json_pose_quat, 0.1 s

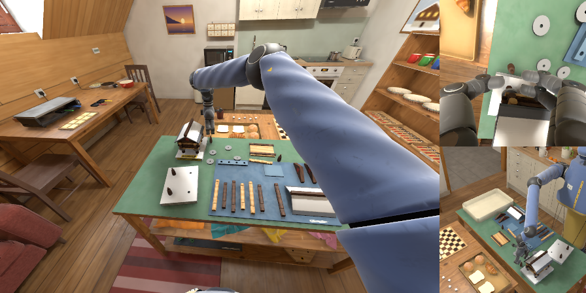R 952 85 918, -10 -1 -99, -98 -15 10, 28, tips 0 -26 158, 15 25 160, -15 25 160. Base. Camera 144 -26 1479, 76 5 -65, 4 -100 -2
{"arm": {"position": [0.952, 0.085, 0.918], "rotation": [0.037, 0.758, -0.650, -0.035], "gripper": 0.028, "thumb": [0.000, -0.026, 0.158], "index": [0.015, 0.025, 0.160], "middle": [-0.015, 0.025, 0.160]}, "base": [0.000, 0.000, 0.000]}

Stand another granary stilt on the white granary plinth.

{"arm": {"position": [0.953, 0.085, 0.895], "rotation": [0.038, 0.769, -0.638, -0.029], "index": [0.015, 0.024, 0.160], "middle": [-0.015, 0.024, 0.160]}}
